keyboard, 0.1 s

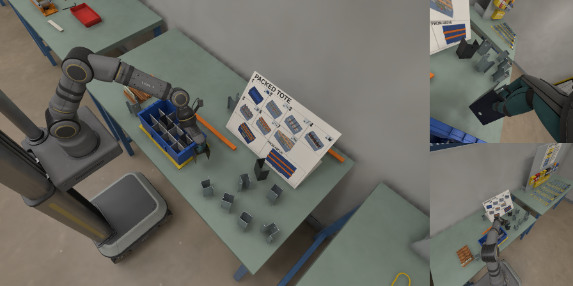R -55 876 523, 0 100 0, 52 0 -86, 0, tips 13 35 104, 17 46 105, 3 44 106. Base. Camera 1031, 0 85 52, 100 0 0

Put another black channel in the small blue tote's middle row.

> a2 r10 w1 q1
